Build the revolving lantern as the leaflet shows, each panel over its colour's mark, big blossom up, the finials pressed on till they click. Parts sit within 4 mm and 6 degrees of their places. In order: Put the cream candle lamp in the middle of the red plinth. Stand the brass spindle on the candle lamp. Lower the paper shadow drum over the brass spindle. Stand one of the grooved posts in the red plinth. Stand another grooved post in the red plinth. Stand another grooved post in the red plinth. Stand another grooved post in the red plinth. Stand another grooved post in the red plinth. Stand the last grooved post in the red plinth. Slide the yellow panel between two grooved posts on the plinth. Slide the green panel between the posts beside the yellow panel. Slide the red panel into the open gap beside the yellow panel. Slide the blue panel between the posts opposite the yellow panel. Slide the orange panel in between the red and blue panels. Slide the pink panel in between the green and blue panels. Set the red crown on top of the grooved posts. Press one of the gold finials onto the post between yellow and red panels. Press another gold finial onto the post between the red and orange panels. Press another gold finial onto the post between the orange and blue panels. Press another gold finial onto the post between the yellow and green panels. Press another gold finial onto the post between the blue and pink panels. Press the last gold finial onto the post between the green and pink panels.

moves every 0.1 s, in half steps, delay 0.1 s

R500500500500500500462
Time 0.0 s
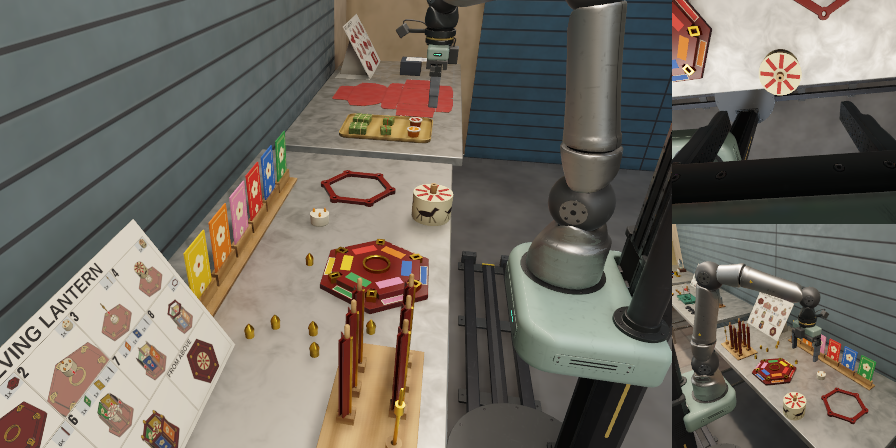C531 R562592556502600498524501597110e609522478

R487508498
R469522496
R448540490
R433554486
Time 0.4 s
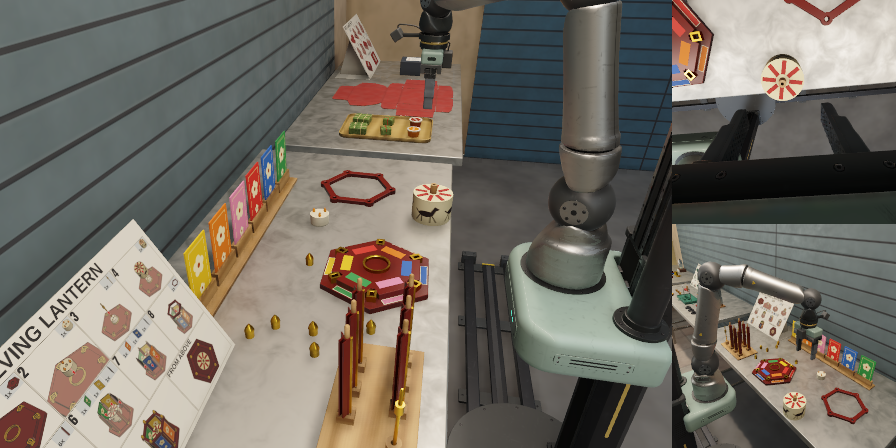C531 R558595555502600498524501597072e607522479

R420564484
R416572485
R411576486
R409576486
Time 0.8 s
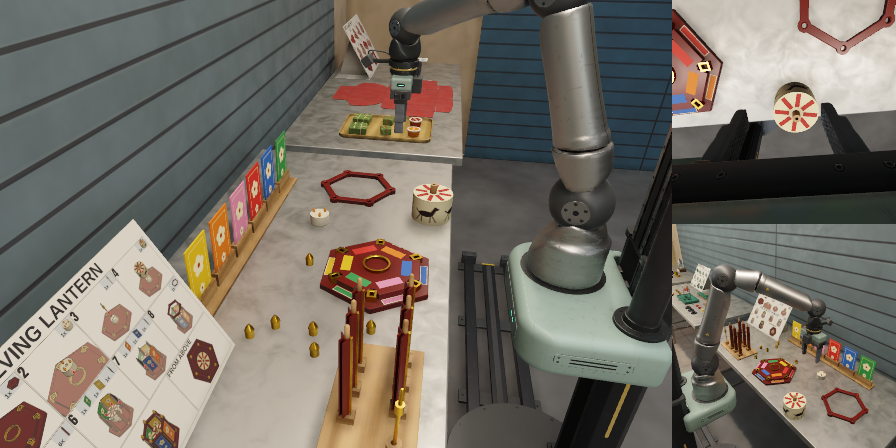C531 R540610552503600498524501597072e597525484

R407576484
R410576484
R411578486
R413582487
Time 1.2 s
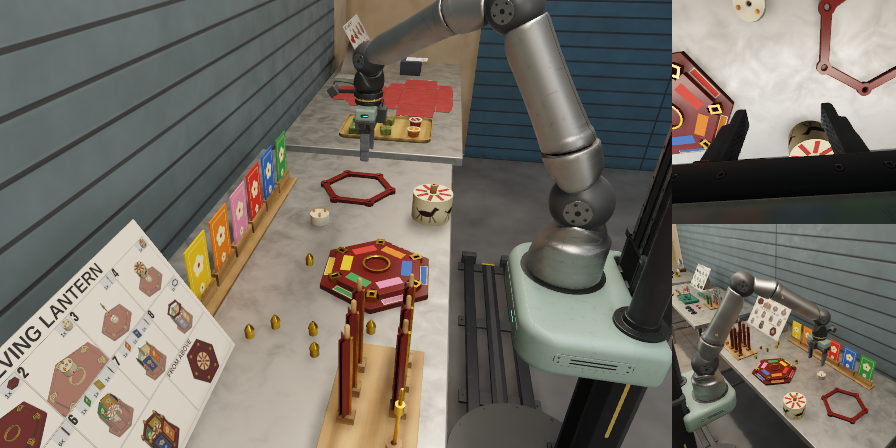C531 R520627549503600498524501597072e581532490

R416584485
R421582485
R427578485
R431576490
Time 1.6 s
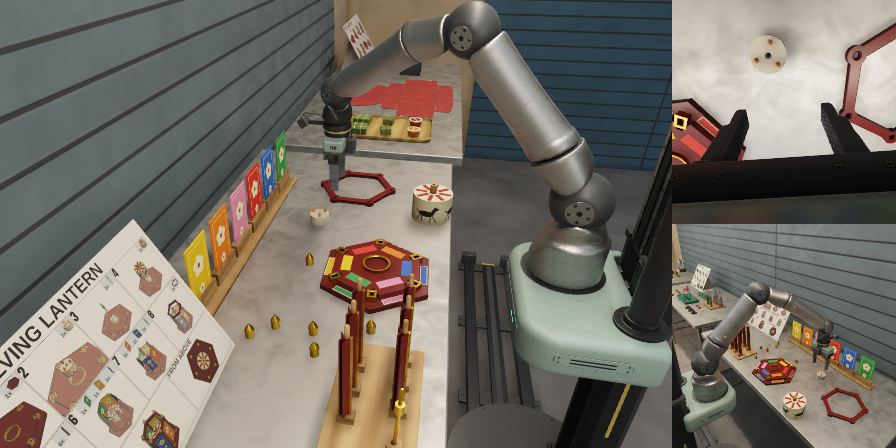C531 R502645545503600498524501597072e565543494

R447562492
R463544495
R482522498
R492508500
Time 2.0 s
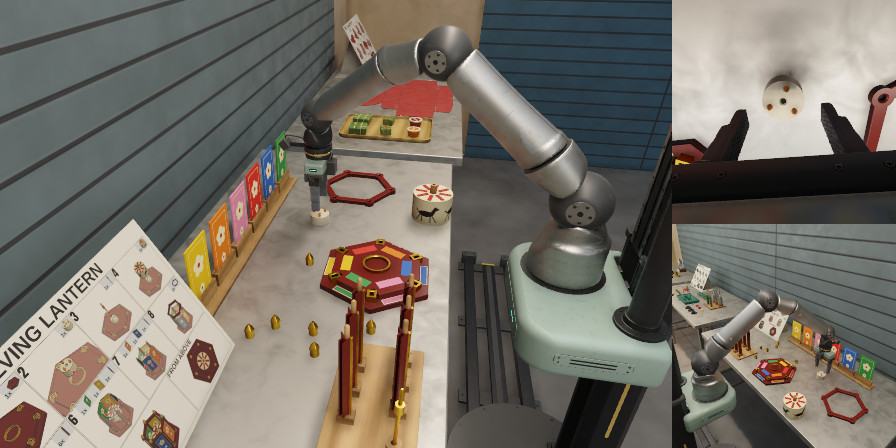C531 R492657544503600498524501597072e555554497

hold
hold
R501502501
R503516500
R503530500
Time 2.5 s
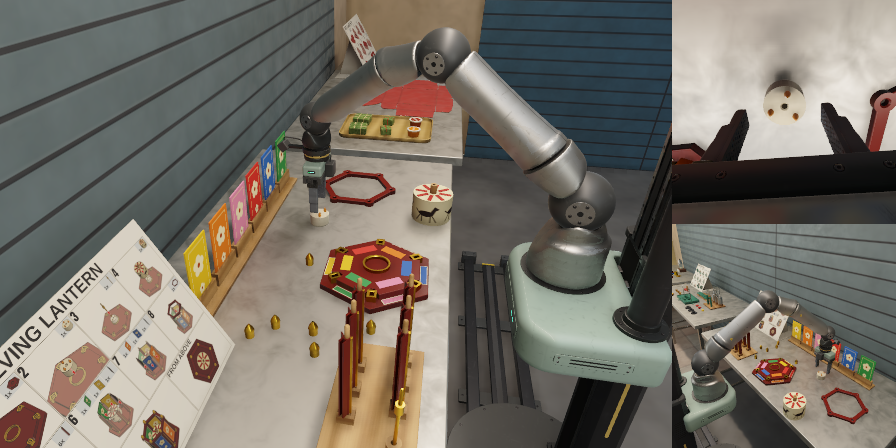C531 R491658544502600498524501597072e554555497

R501538501
R503540503
R501534501
R501524499
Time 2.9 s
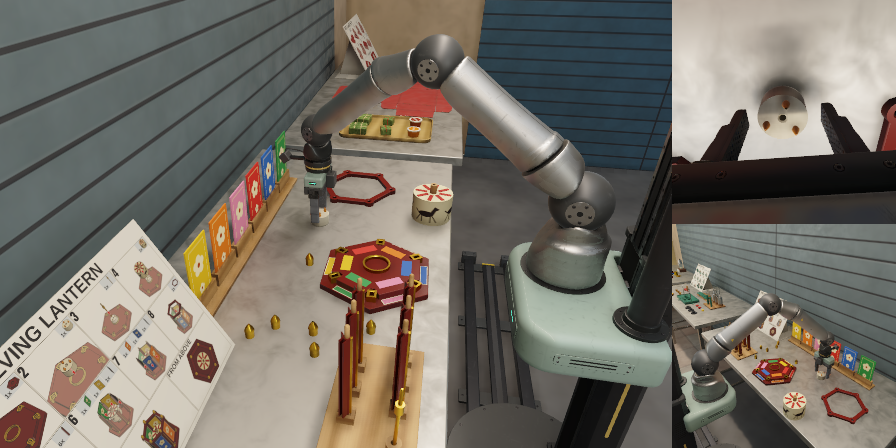C531 R492666544502600498524501597072e552558498

R501512499
R500504500
hold
R500500500500500500460
R500500500500500500460
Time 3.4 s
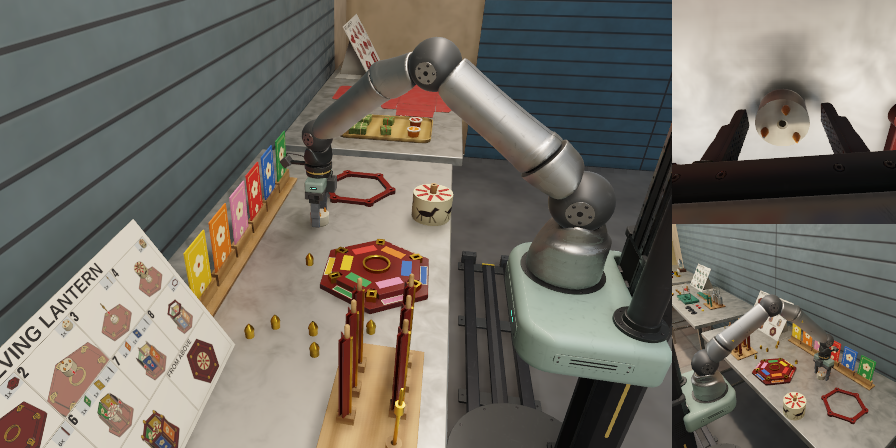C531 R492669544502600498524501597072e551559499

R500500500500500500460
R500500500500500500490
R500488500500500500490
R499466501500500500490
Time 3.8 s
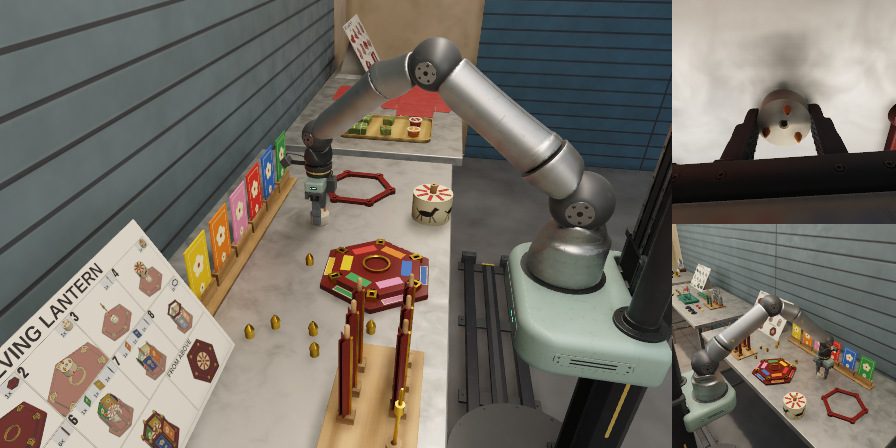C531 R492669544502600498524501597048e551559499

R499450501
R500448500
R500460500
R500480500
